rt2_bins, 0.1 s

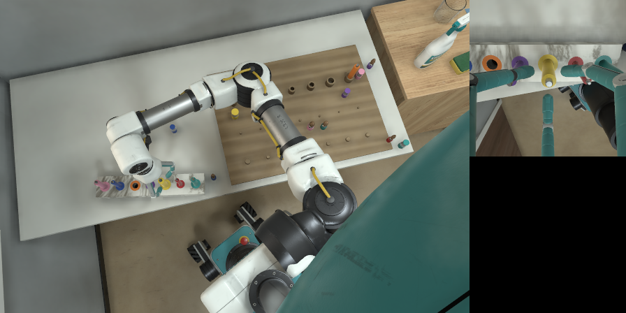R 408 59 117, -2 -1 -100, -92 -40 2, 40, tips 0 -27 200, 23 13 200, -23 13 199. Base. Camera 91 1 1212, 20 -16 -97, -62 -79 0

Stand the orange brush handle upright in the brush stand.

0 128 128 131 128 128 128 197 128 128 128 128 128 128 128 128 128 128 128 128
